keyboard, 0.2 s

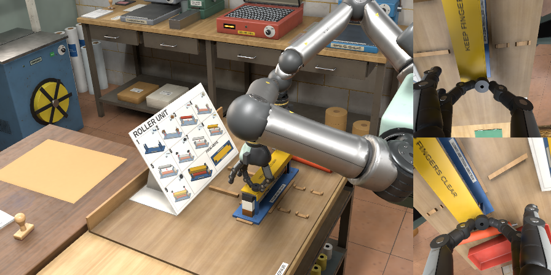R 199 839 1427, 0 100 0, -56 0 83, 21, tips 0 -21 144, 23 84 143, 0 18 146, -23 84 143. L 103 839 1190, 0 100 0, 75 0 -66, 21, tips 0 20 145, 23 -80 144, 0 -19 146, -23 -78 145. Base. Camera 1825, -3 49 87, 100 5 0

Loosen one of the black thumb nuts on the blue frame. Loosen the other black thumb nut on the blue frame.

R> a1 f1 s1 e2 thumb 0 -11 3 index 0 -1 1 middle 0 18 6 ring 0 -1 1 L> f1 s1 e3 thumb 0 12 4 index 0 -1 0 middle 0 -17 6
